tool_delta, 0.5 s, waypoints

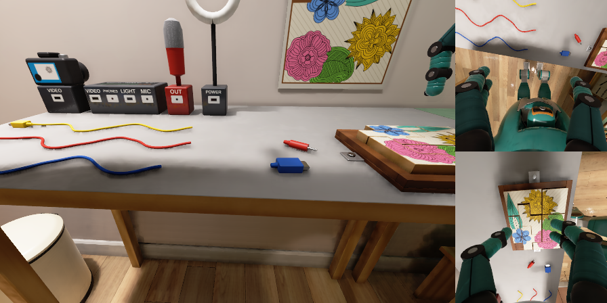R 297 33 239, 0 100 0, -7 0 -100, 62, tips 0 -40 146, 12 39 147, -12 39 147. L -68 -113 181, 0 100 0, 100 0 7, 126, tips 0 75 145, 12 -74 147, -12 -74 147. Base. Camera 907, 0 45 89, 100 0 0

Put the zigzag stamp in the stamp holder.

R557508450500500500522t500487500i500514500m500514500 L500500500 B500500500
